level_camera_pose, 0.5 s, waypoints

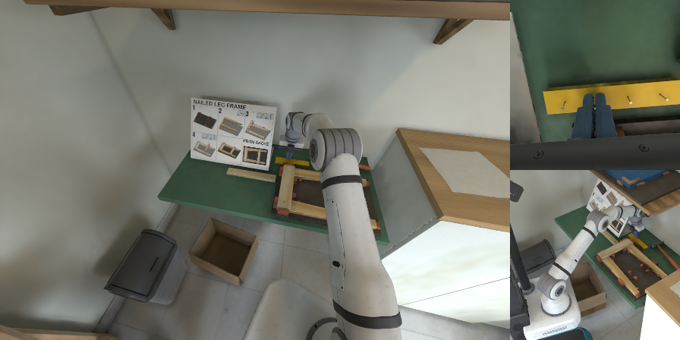R 171 647 694, 2 99 10, 97 0 -22, 2. Base. Head 29 47. Camera 1508, 0 73 68, 100 0 0
R543662423502599510597500478002 B500500500 E500500

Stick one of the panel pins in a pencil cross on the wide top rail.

R543653423502599510597500478000 E501500
